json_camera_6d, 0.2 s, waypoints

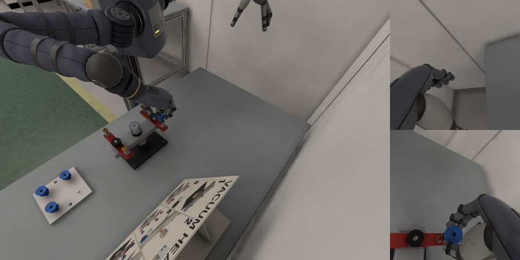R -111 -48 581, -3 62 78, 94 -25 23, 19, tips 15 27 124, 24 61 126, 6 61 126, -10 43 56, -22 42 51. L 201 -390 664, -3 62 78, -97 -20 12, 96, tips 15 12 123, 21 -106 124, 4 -106 125, -13 -107 122, -28 -104 102. Base. Camera 587, 3 -62 -78
{"right": {"position": [-0.111, -0.048, 0.581], "rotation": [-0.343, -0.742, 0.576, 0.939, -0.253, 0.232], "gripper": 0.019, "thumb": [0.015, 0.027, 0.124], "index": [0.024, 0.061, 0.126], "middle": [0.006, 0.061, 0.126], "ring": [-0.010, 0.043, 0.056], "little": [-0.022, 0.042, 0.051]}, "left": {"position": [0.201, -0.390, 0.664], "rotation": [-0.232, 0.759, -0.608, -0.972, -0.200, 0.121], "gripper": 0.096, "thumb": [0.015, 0.012, 0.123], "index": [0.021, -0.106, 0.124], "middle": [0.004, -0.106, 0.125], "ring": [-0.013, -0.107, 0.122], "little": [-0.028, -0.104, 0.102]}, "base": [0.000, 0.000, 0.000]}

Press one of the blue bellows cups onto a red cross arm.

{"right": {"position": [-0.111, -0.048, 0.581], "rotation": [-0.341, -0.743, 0.575, 0.940, -0.253, 0.230], "gripper": 0.004, "thumb": [0.020, 0.055, 0.114], "index": [0.021, 0.046, 0.120], "middle": [0.005, 0.048, 0.120], "ring": [-0.010, 0.043, 0.056], "little": [-0.021, 0.041, 0.051]}, "left": {"position": [0.201, -0.389, 0.664], "rotation": [-0.232, 0.760, -0.608, -0.972, -0.200, 0.121], "gripper": 0.096, "thumb": [0.015, 0.012, 0.123], "index": [0.021, -0.106, 0.124], "middle": [0.004, -0.106, 0.125], "ring": [-0.013, -0.107, 0.122], "little": [-0.028, -0.104, 0.102]}, "base": [0.000, 0.000, -0.001]}
